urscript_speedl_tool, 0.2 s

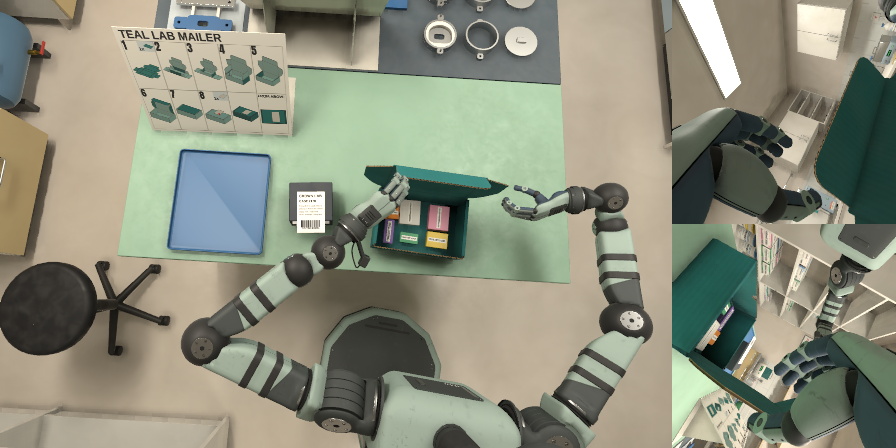R 450 920 236, -71 41 57, -64 -6 -76, 40, tips 13 13 105, 17 66 105, 4 66 105, -11 67 103. L 136 813 224, 41 53 74, -62 76 -20, 47, tips 13 -12 105, 18 -71 106, 3 -72 105, -11 -69 102. Base. Camera 1964, 1 98 18, 100 -1 0

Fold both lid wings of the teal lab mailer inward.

speedl(in_tool([-0.002, 0.003, 0.004, 0.00, 0.00, 0.00]), a=5) # right
rq_move(128) # right
set_thumb([0.000, 0.000, 0.000]) # right
set_index([0.000, 0.000, 0.000]) # right
set_middle([0.000, 0.000, 0.000]) # right
set_ring([0.000, 0.000, 0.000]) # right
speedl(in_tool([-0.129, 0.123, 0.023, 0.66, 0.15, 1.29]), a=5) # left
rq_move(121) # left
set_thumb([0.000, 0.022, 0.000]) # left
set_index([0.000, 0.003, 0.001]) # left
set_middle([0.000, 0.022, 0.004]) # left
set_ring([0.000, 0.005, 0.000]) # left
set_base([0.000, 0.000, 0.00])
